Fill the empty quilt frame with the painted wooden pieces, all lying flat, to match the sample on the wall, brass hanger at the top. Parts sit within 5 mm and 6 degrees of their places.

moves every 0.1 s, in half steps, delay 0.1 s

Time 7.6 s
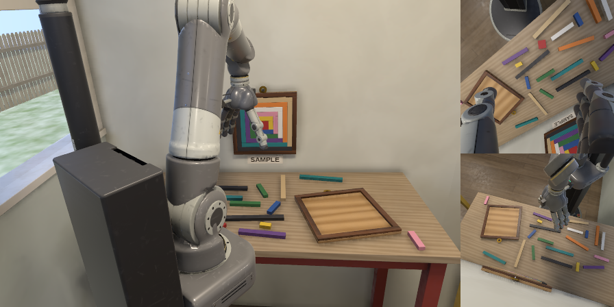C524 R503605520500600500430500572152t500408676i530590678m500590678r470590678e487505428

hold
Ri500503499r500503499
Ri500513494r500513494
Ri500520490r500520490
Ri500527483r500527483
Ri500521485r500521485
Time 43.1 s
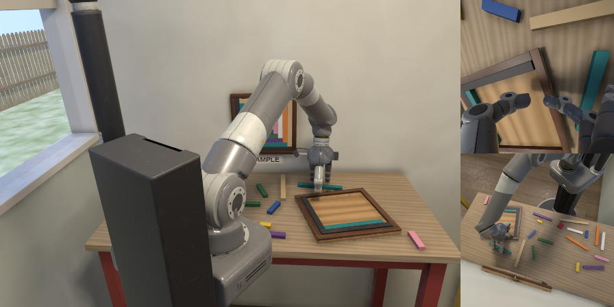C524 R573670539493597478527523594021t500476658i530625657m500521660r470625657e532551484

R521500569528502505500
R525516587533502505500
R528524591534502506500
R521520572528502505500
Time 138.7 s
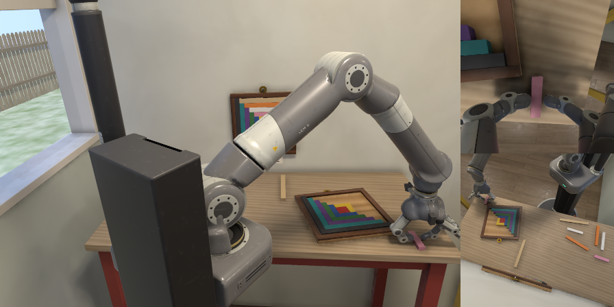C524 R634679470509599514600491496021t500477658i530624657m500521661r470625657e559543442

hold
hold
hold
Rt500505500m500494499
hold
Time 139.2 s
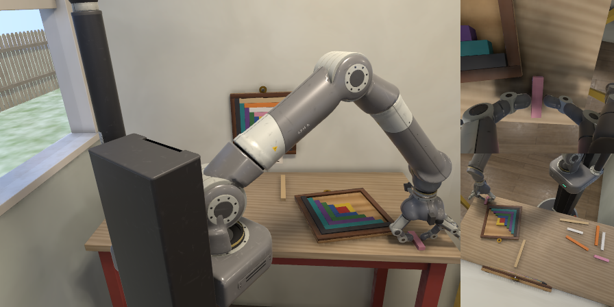C524 R634679470509599514600491496020t500477658i530624657m500521661r470625657e559542442

Rm500495500
Rt500503500m500495500
Rt500499499i500499501m500498499r500499501
Rt500501498i500493505m500496497r500495505
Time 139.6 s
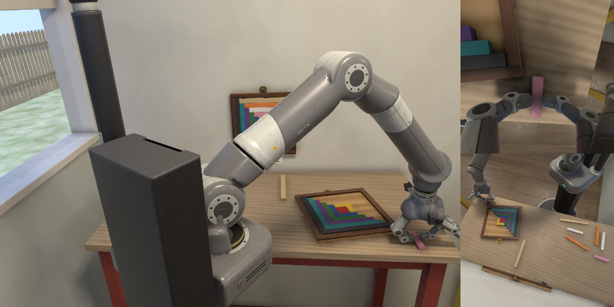C524 R634679470509599514600491496012t500481658i530624657m500516661r470625657e559542442

R500500500i500493506r500493506
R500492500t500503499i500492506m500496498r500493506
R500482500i500493505r500493506
R498474499i500492506m500496499r500492506
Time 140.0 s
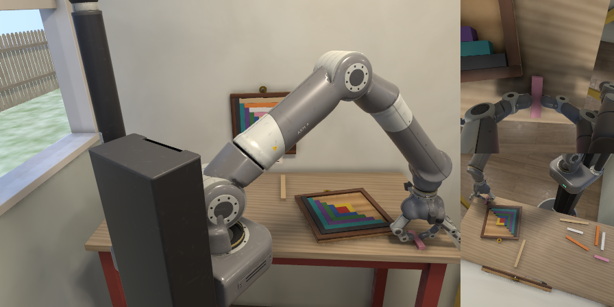C524 R634678470509599514600491496012t500480658i530616664m500516660r470618663e559542442

R500470500i500493505r500495504
R499468502i500493504r500498501
R493470510
R481470528499496502500
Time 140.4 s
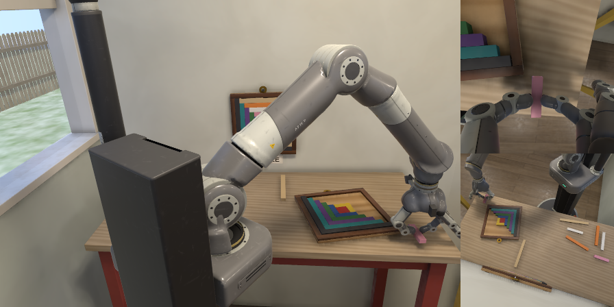C524 R633672471509599514600491496012t500480658i530607670m500516660r470612667e556538442

R466472547499494502500r500497502
R451482566499494502500i500500501r500495503
R441492581499492502500
R435498589501492503500
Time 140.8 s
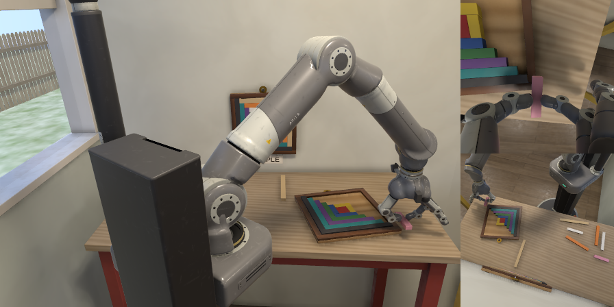C524 R625667482508599514600492500012t500480658i530606670m500516660r470608669e550534446

R432500589501492503500r500497501
R433502588501492503500
R438504584501492503500
R448510569499492502500
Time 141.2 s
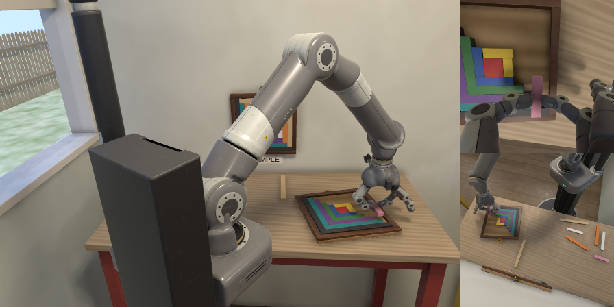C524 R611667502505599514600494506012t500480658i530606671m500516660r470605671e544533455

R460512552499494502500
R474510535502496501500
R485504522
R493502510502498501500
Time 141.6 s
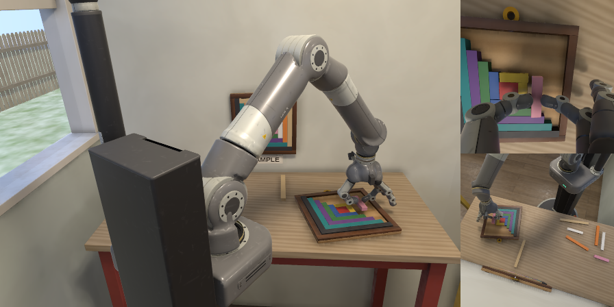C524 R603669513504599514599495510012t500480658i530606671m500516660r470605671e540534461

hold
hold
hold
R498510499
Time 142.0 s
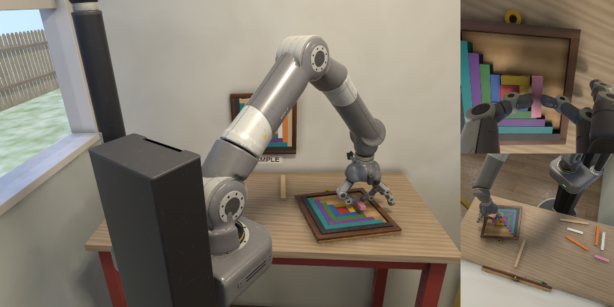C524 R602670514503599515599495511012t500480658i530606671m500516660r470605671e540535461

R498520499501502498500
R500524500
R500520500
R495512497502502501500
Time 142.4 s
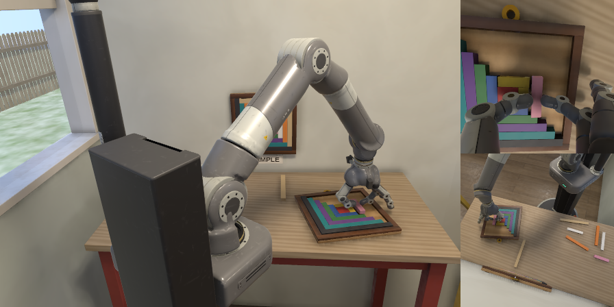C524 R602674513504599515599494510012t500480658i530606671m500516660r470605671e541536462

R491504492
R493498493
hold
hold
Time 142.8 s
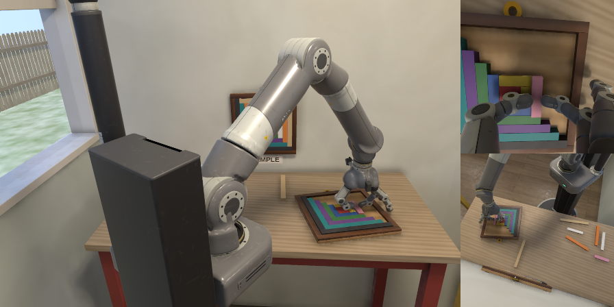C524 R601674512504599516599495509012t500481658i530606671m500516660r470605671e542536461

hold
Rt500501500m500497499
Rt500501500m500499500
Rt500498500m500502500
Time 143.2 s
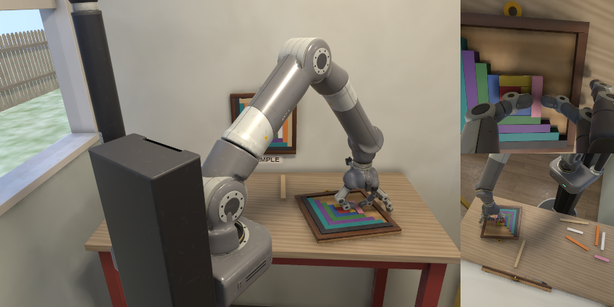C524 R601675512504599516599495509012t500480658i530606671m500516661r470605671e542536461

Rt500497500m500503500
Rt500496500i500502499m500505500r500502499
Ri500510493r500511494
Ri500513491r500512492
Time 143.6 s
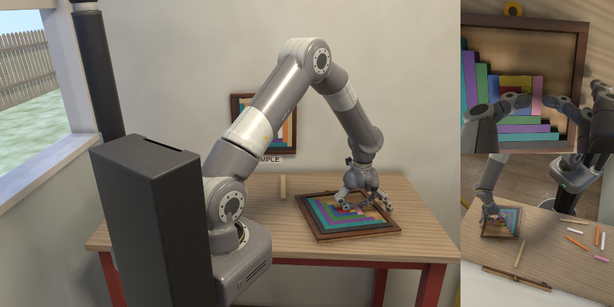C524 R601675512504599516599495509018t500478658i530607670m500519661r470606670e542536461

Ri500513490r500513490
R500494500i500509492r500510492
R500482500i500506495
R493472500498498499500r500504497
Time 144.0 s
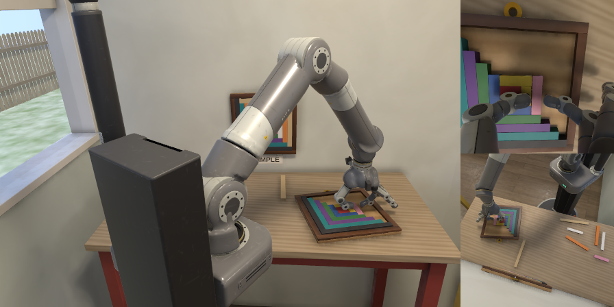C524 R601674512504599516599495509021t500477658i530621660m500521661r470622659e542536461

R482470502498496499500i500502498
R460476509500492500500
R434486511500486500500i500501499
R412492515500480500500i500505496m500500499
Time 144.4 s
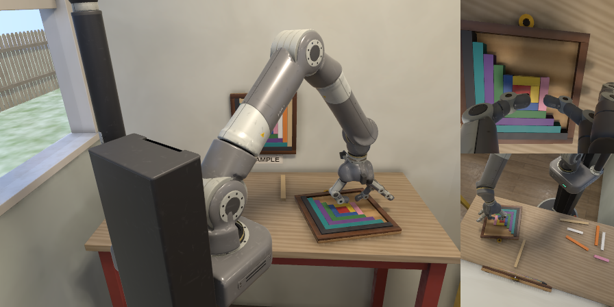C524 R592668514503599516599494516021t500476658i530621660m500521661r470625657e535529460

R394498520500480500500i500505496
R388500523499480502500i500502498
R386500522499480502500
R384500521500478500500
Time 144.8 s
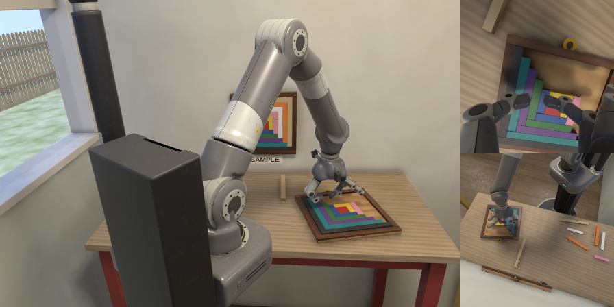C524 R572667518501599516595494529021t500476658i530624658m500521660r470625657e528525460

R384500521500478500500i500502498
R387500520499480502500
R386500522499480502500
R386500522499480502500
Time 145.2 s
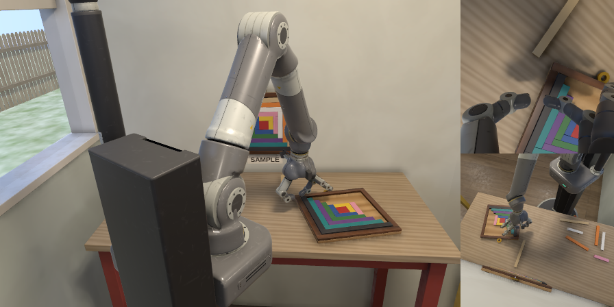C524 R546667523499599516590494544021t500476658i530623659m500521660r470625657e518520461

R386498522500480500500
R386500522500478500500
R387500520500478500500
R387500520499480502500
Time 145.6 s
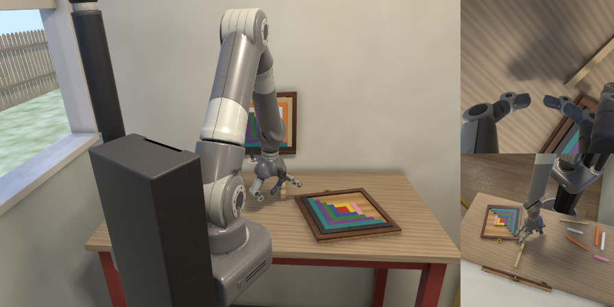C524 R521667528497599515581494558021t500476658i530623659m500521660r470625657e507518464

R386500522499480502500
R386500522500480500500
R386500522500480500500
R386498522500480500500
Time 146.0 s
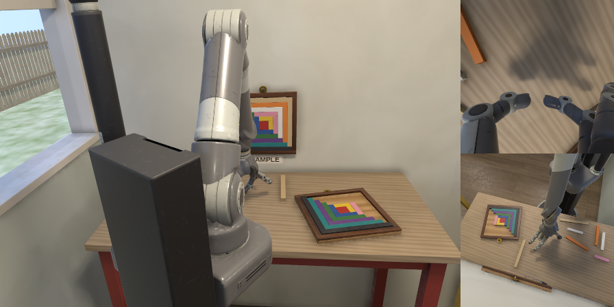C524 R496667533494599514571494570021t500476658i530623659m500521660r470625657e496518467

R386500522500478500500
R387500520500478500500
R387500520502480501500
R384498521501480503500
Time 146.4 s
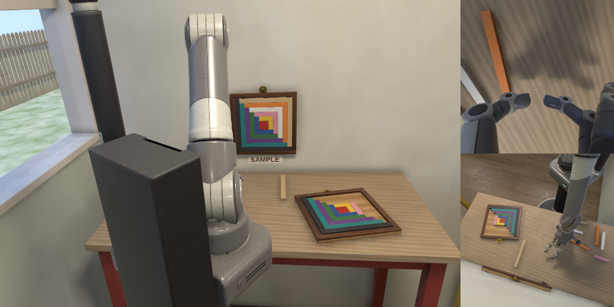C524 R471667539493599513559494580021t500476658i530623659m500521660r470625657e484519471

R386500522499480502500
R386500522500480500500
R386500522502478501500
R384498521502478501500
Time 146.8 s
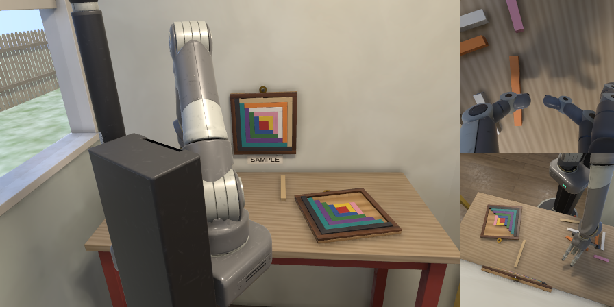C524 R445667544490599511546494589021t500476658i530623659m500521660r470625657e473523474

R387500520500480500500
R387502520500480500500
R389508521502480501500
R402514520502482501500
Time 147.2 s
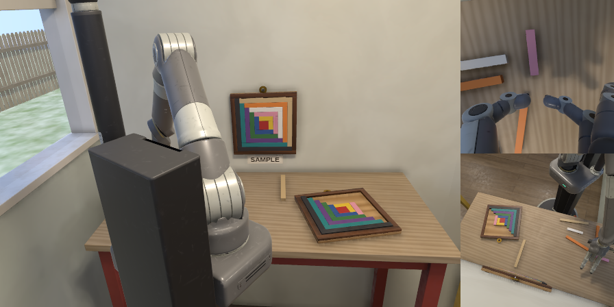C524 R420668548489599509531494595021t500476658i530623659m500521660r470625657e462529478

R419522515502482501500
R440524510502486501500
R462518506502492501500
R481510504502496501500
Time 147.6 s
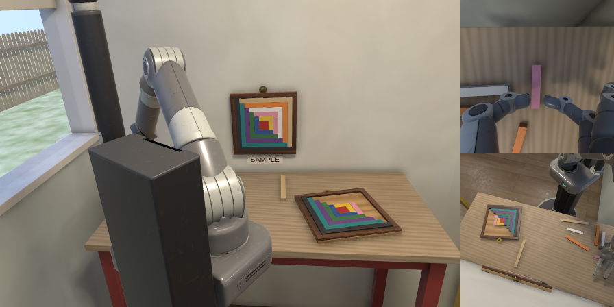C524 R404673552488599508520494598021t500476658i530623659m500521660r470625657e453538483

hold
R500500500
hold
hold
R502516501
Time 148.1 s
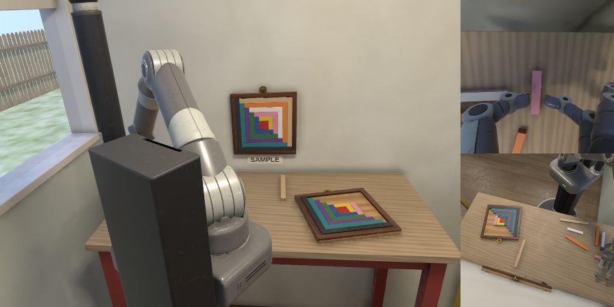C524 R402673552487599509519494598021t500476658i530623659m500521660r470625657e452540484

R502532501
R502530501
R500518500
hold
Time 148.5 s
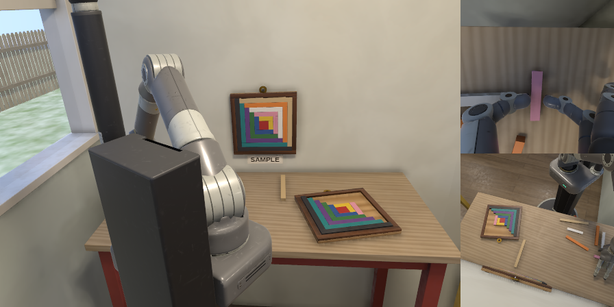C524 R402679552488599509519494598021t500476658i530623659m500521660r470625657e451542486

hold
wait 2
Rt500505500i500502498m500495500
hold
Rt500505500m500495500
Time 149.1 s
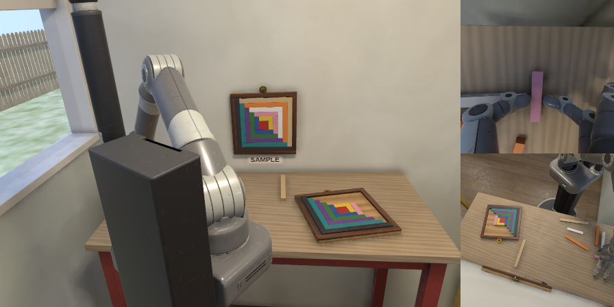C524 R402679552487599509519494598019t500477658i530623659m500520660r470625657e451543486

Rt500504500m500495500
Rt500499500m500499500
Rt500500499i500501499m500497498r500499501
R500502500t500501498i500498502m500496497r500495504
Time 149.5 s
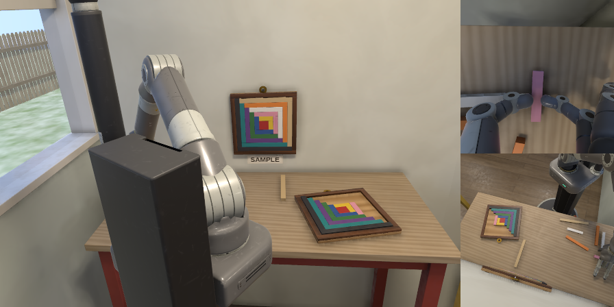C524 R402679552487599509519494598012t500481658i530622660m500516660r470625657e451543486

Rt500503498i500496504m500496498r500493506
R501496498i500495504r500493506
R501488498i500496503r500492506
R500480500i500496503r500495504
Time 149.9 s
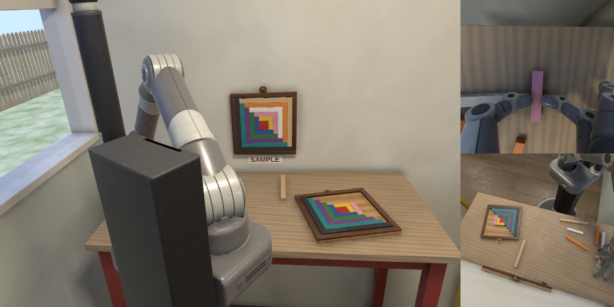C524 R403679552487599509519494598012t500480658i530617664m500516660r470618663e451543486

R500472500i500496503r500497502
R503470499i500496503r500497502
R506470499
R519472496498498499500t500502499r500497502
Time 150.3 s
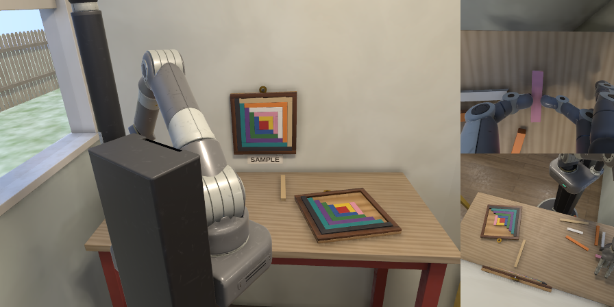C524 R403673552487599509519493598012t500480658i530612667m500516660r470612667e452540484

R541472494
R569476491499496502500
R594484489499494502500
R611492486
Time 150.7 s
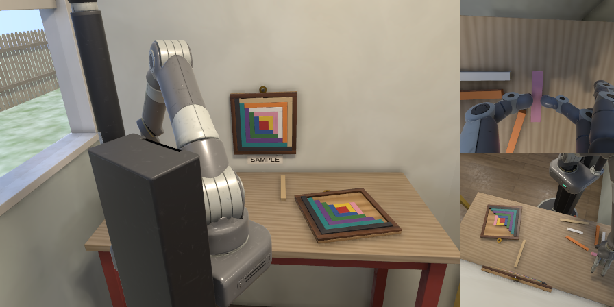C524 R414667551487599508516494598012t500480658i530611668m500516660r470610669e458534482

R617498485498496499500
R619500484500494500500
R621500485500494500500
R621500485498496499500
